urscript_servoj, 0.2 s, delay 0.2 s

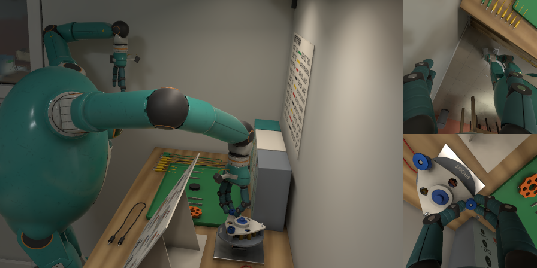R joints 105 86 -107 102 -77 67 101, 451 -383 99, 0 0 -100, -36 93 0, 14, tips 0 -16 146, 12 16 147, -12 15 147. L joints 89 122 -51 132 -56 97 -53, 253 375 299, 0 0 -100, 0 -100 0, 126, tips 0 75 145, 12 -74 147, -12 -74 147. Torso joints 468. Base. Camera -59 -1386 691, 35 88 -31, 94 -34 7
servoj([1.8283, 1.5043, -1.8661, 1.7855, -1.3492, 1.1651, 1.7660]) # right
rq_move(227) # right
set_thumb([0.000, -0.016, 0.146]) # right
set_index([0.012, 0.016, 0.147]) # right
set_middle([-0.012, 0.015, 0.147]) # right
servoj([1.5449, 2.1379, -0.8987, 2.3081, -0.9711, 1.6858, -0.9177]) # left
rq_move(0) # left
set_thumb([0.000, 0.075, 0.145]) # left
set_index([0.012, -0.074, 0.147]) # left
set_middle([-0.012, -0.074, 0.147]) # left
set_torso([0.468])
set_base([0.000, 0.000, 0.0000])

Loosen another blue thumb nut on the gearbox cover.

servoj([1.7754, 1.5052, -1.7918, 1.7847, -1.3665, 1.1898, 0.8609]) # right
rq_move(255) # right
set_thumb([0.000, -0.005, 0.141]) # right
set_index([0.012, 0.007, 0.143]) # right
set_middle([-0.012, 0.007, 0.144]) # right
servoj([1.5455, 2.1393, -0.8985, 2.3082, -0.9704, 1.6859, -0.9186]) # left
set_base([0.000, 0.000, -0.0001])
